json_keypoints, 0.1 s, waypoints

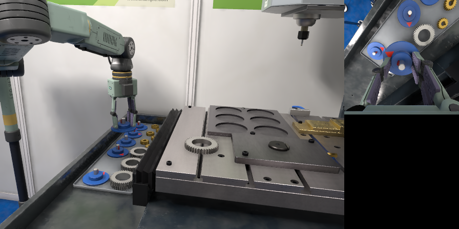R 559 112 816, 2 -1 -100, 73 69 0, 45. Base. Camera 838 -708 1111, -13 95 -29, 99 15 4
{"arm": {"points": [557.3, 114.0, 936.3, 535.5, 90.0, 816.2, 582.9, 134.8, 816.4]}, "base": [0.0, 0.0, 0.000]}

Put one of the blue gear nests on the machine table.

{"arm": {"points": [618.3, 113.1, 989.7, 600.7, 92.7, 869.7, 640.6, 128.7, 869.7]}, "base": [0.4, -0.1, 0.000]}
